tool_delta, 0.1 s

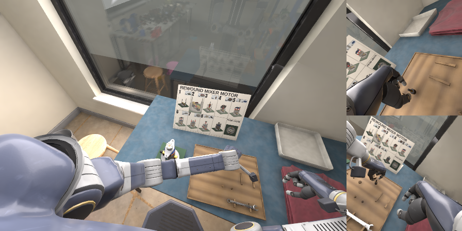R 440 563 109, -18 98 3, 17 0 98, 13, tips 15 27 125, 15 67 126, 7 44 74, -10 40 66, -21 39 60. L 301 697 254, 0 100 0, -71 0 -70, 11, tips 15 -28 125, 16 -65 125, 6 -43 74, -10 -40 66, -22 -39 60. Base. Camera 765, 0 77 63, 100 0 0

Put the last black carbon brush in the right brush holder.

R500500500500500500499t500500500i500500500m500500500r500500500l500500500 L500500505500500500499t501500499i500500500m500500500r500500500l501500501 B500500500
